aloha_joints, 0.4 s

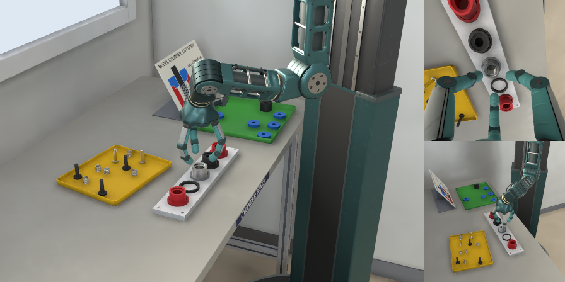R joints 16 -9 114 -41 -104 -97, 288 -133 905, 1 1 -100, 35 94 1, 50, tips 0 -33 152, 29 17 153, -29 17 152. Torso joints 811. Base. Camera 1043 892 1576, -55 -71 -45, -79 61 1
[0.287, -0.161, 1.992, -0.711, -1.812, -1.685, 0.34, 0.000, -0.033, 0.152, 0.029, 0.017, 0.153, -0.029, 0.017, 0.152, 0.811, 0.000, 0.000, 0.000]

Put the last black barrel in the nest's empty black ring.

[0.674, -0.318, 2.131, -0.676, -1.611, -1.897, 0.34, 0.000, -0.032, 0.152, 0.029, 0.017, 0.152, -0.029, 0.016, 0.152, 0.811, 0.000, 0.000, 0.000]
